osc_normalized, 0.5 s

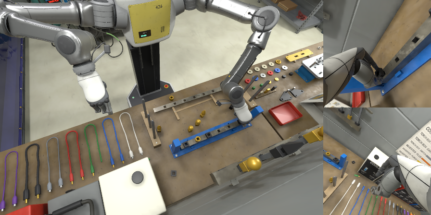R 539 -328 1203, 0 0 -100, 100 -1 0, 22, tips 14 24 134, 16 78 135, 6 46 80, -11 44 71. L 713 312 872, 1 41 -91, -100 1 0, 13, tips 15 -31 134, 16 -71 135, 7 -49 68, -11 -47 61. Base. Camera 881 -251 1727, -44 18 -88, 38 93 0

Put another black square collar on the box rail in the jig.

[0.000, 0.000, 0.000, 0.000, 0.000, 0.000, 0.58, 0.000, 0.000, 0.000, 0.000, 0.000, 0.000, 0.000, 0.000, 0.000, 0.000, 0.000, 0.000, 0.005, -0.007, -0.062, -0.014, -0.022, -0.014, 1.00, 0.000, 0.000, 0.000, 0.000, 0.000, 0.000, 0.000, 0.000, 0.000, 0.000, 0.000, 0.000, 0.000, 0.000, 0.000]
